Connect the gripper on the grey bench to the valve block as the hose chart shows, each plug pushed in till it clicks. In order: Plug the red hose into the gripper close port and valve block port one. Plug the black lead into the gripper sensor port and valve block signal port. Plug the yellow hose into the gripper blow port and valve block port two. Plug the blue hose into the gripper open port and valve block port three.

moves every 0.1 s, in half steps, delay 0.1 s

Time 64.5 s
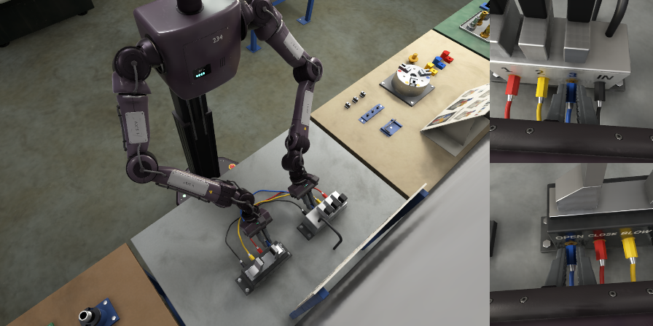C558 R520791337543574449424499435013e418706372 L566790375542576450423500436013e558707482

L517500480
L512500486498500499500
R506500492 L505500494
R501500498 L501500498
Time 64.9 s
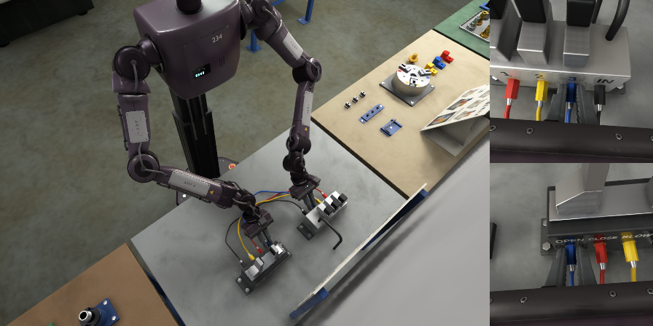C558 R521791336543574449424499435013e419706372 L567790375542576450423501436013e558707481

R496500502 L497500503
R492500506 L494500508
hold
hold
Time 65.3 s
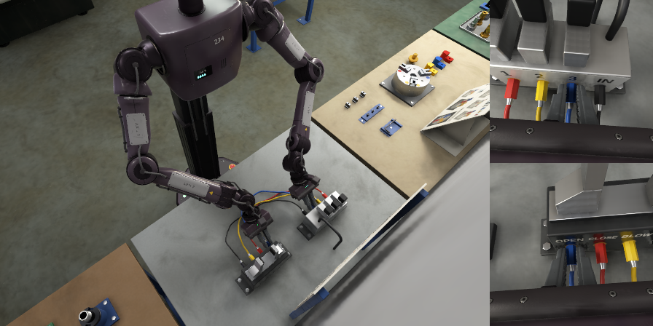C558 R521791336544574449424500435013e418706372 L567790375542575449423500436013e559707482

R495500506500500500515 L495500506500500500515
hold
hold
hold
hold
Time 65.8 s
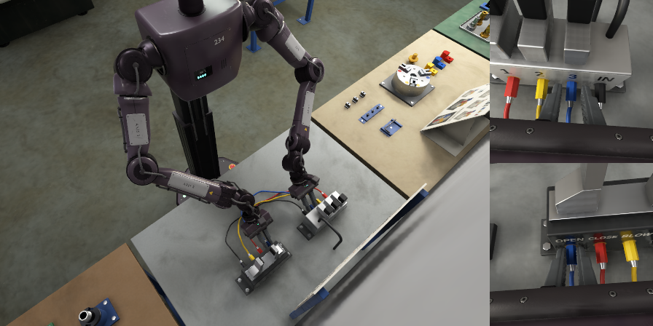C558 R521791337544574449424500435021e417706372 L567791375542575449423500436028e559707482

L497498503
hold
hold
hold
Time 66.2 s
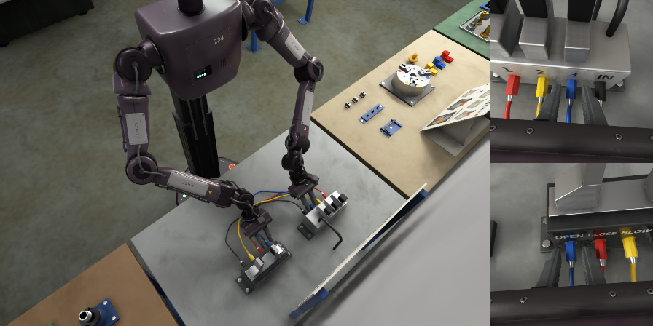C558 R520791337544574449424500435028e417706372 L567791376542575449423500436028e558707482

hold
hold
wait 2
R496498502
hold
